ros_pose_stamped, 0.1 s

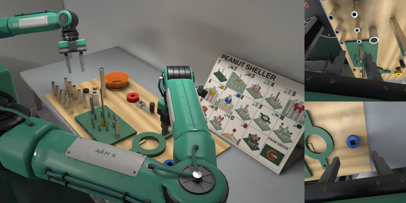R 483 -381 150, 0 0 -100, -17 -98 0, 70. L 530 180 179, -21 -38 -90, 88 -48 -1, 43. Camera -71 -777 723, 63 55 -54, 66 -75 1
right_pose: {position: {x: 0.4832, y: -0.3809, z: 0.1501}, orientation: {x: -0.996, y: 0.088, z: 0.002, w: 0.001}}
right_gripper: {position: 0.0700}
left_pose: {position: {x: 0.5304, y: 0.1801, z: 0.1789}, orientation: {x: 0.838, y: 0.497, z: -0.195, w: 0.112}}
left_gripper: {position: 0.0425}

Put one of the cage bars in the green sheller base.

right_pose: {position: {x: 0.4832, y: -0.3810, z: 0.1500}, orientation: {x: -0.996, y: 0.088, z: 0.002, w: 0.001}}
left_pose: {position: {x: 0.5265, y: 0.1652, z: 0.1651}, orientation: {x: 0.804, y: 0.551, z: -0.187, w: 0.127}}
left_gripper: {position: 0.0400}
